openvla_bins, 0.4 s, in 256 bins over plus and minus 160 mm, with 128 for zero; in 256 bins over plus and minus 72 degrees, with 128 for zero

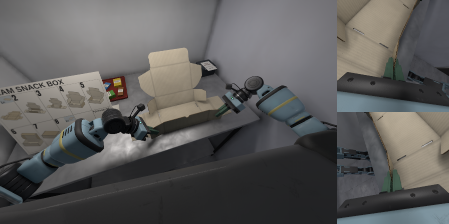R 266 11 611, -62 63 46, -8 -64 76, 3. L -63 95 547, 64 30 71, 51 53 -68, 3. Base. Head -11 53. Camera 544, 0 -60 -80

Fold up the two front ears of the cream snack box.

120 120 134 83 168 141 3 129 119 136 77 113 97 1 128 128 128 128 128
